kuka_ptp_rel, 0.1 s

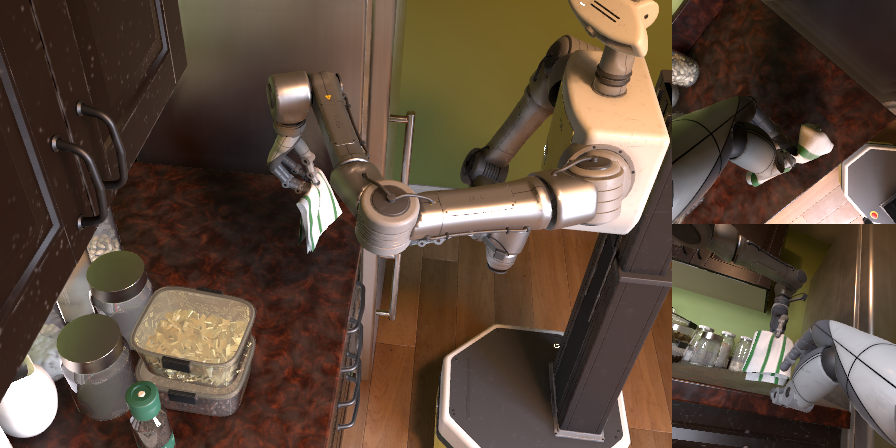R joints 23 10 -88 109 -77 -92 100, 412 104 962, 86 28 -43, 49 -22 85, 15, tips 15 29 134, 16 73 136, 7 47 80, -11 43 71. L joints 83 42 -61 92 91 -100 58, 636 102 1081, -59 8 -80, -79 11 60, 0, tips 17 -41 134, 26 -53 135, 6 -53 136, -11 -51 132. Torso joints 732. Camera 415 1296 2099, 10 -72 -69, -99 -14 1

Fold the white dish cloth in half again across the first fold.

R: PTP_REL {A1 -0.04, A2 0.05, A3 -0.03, A4 -0.13, A5 -0.04, A6 0.02, A7 0.19}
R: GRIP(15.3)
L: PTP_REL {A1 -0.47, A2 2.05, A3 0.05, A4 3.83, A5 0.98, A6 0.38, A7 1.87}
SET_torso({t1 1.1})
